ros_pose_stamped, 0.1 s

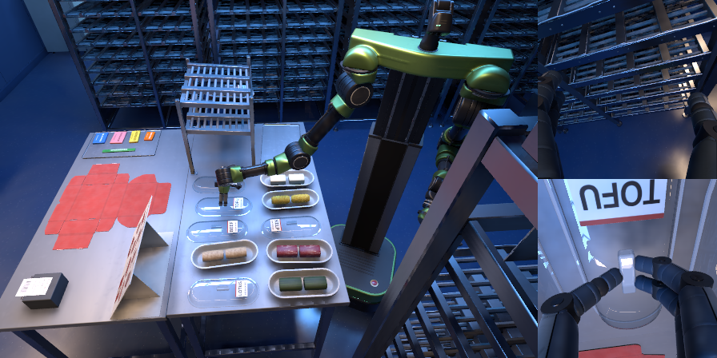R 365 -726 44, 11 -9 -99, 91 42 6, 10, tips 0 -13 143, 12 14 145, -12 14 145. L 380 248 204, 73 46 -51, 32 -88 -35, 126, tips 0 75 145, 12 -74 147, -12 -74 147. Base. Camera 1326 -91 1289, -67 -27 -69, -37 93 0
right_pose: {position: {x: 0.3651, y: -0.7259, z: 0.0444}, orientation: {x: 0.539, y: 0.839, z: -0.010, w: 0.070}}
right_gripper: {position: 0.0098}
right_thumb: {thumb_x: 0.0000, thumb_y: -0.0130, thumb_z: 0.1426}
right_index: {index_x: 0.0115, index_y: 0.0140, index_z: 0.1451}
right_middle: {middle_x: -0.0115, middle_y: 0.0138, middle_z: 0.1453}
left_pose: {position: {x: 0.3799, y: 0.2481, z: 0.2042}, orientation: {x: -0.865, y: -0.066, z: -0.439, w: 0.234}}
left_gripper: {position: 0.1261}
left_thumb: {thumb_x: 0.0000, thumb_y: 0.0752, thumb_z: 0.1454}
left_index: {index_x: 0.0115, index_y: -0.0741, index_z: 0.1465}
left_middle: {middle_x: -0.0115, middle_y: -0.0741, middle_z: 0.1465}
base: {forward: 0.0000, left: 0.0000, turn_left: 0.000}

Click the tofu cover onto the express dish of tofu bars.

right_pose: {position: {x: 0.3650, y: -0.7260, z: 0.0445}, orientation: {x: 0.539, y: 0.839, z: -0.011, w: 0.070}}
right_gripper: {position: 0.0000}
right_thumb: {thumb_x: 0.0000, thumb_y: 0.0120, thumb_z: 0.1296}
right_index: {index_x: 0.0115, index_y: -0.0090, index_z: 0.1351}
right_middle: {middle_x: -0.0115, middle_y: -0.0082, middle_z: 0.1353}
left_pose: {position: {x: 0.3798, y: 0.2483, z: 0.2042}, orientation: {x: -0.865, y: -0.066, z: -0.439, w: 0.233}}
base: {forward: 0.0001, left: 0.0000, turn_left: 0.000}
